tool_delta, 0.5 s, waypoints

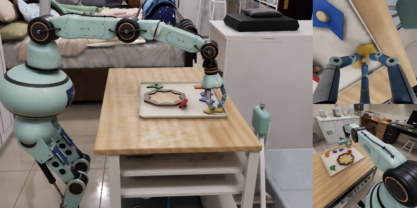R 260 626 1491, 14 99 -2, 46 -8 -88, 26, tips 0 -21 146, 18 10 147, -18 11 147. Base. Camera 661, 0 39 92, 100 -1 0

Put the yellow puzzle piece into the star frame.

R499499509500500500501i501500500m500500500 B500500500
